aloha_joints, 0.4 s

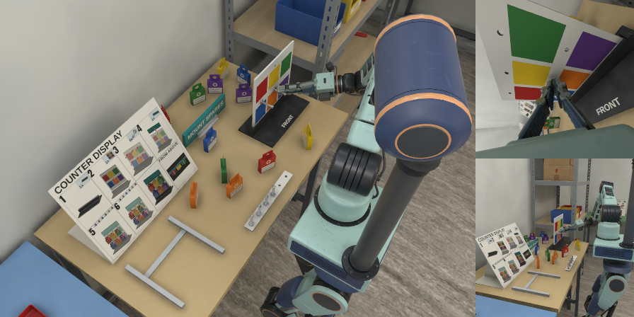R joints 82 62 11 94 68 74 -90, 414 -374 960, 87 42 -26, -1 -51 -86, 6. Torso joints 416. Base. Camera -75 672 2018, 34 -52 -79, -84 -55 0
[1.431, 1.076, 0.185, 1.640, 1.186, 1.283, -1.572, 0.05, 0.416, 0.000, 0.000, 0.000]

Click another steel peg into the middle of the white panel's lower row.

[1.425, 0.990, 0.201, 1.743, 1.230, 1.151, -1.776, 0.00, 0.416, 0.000, 0.000, 0.000]
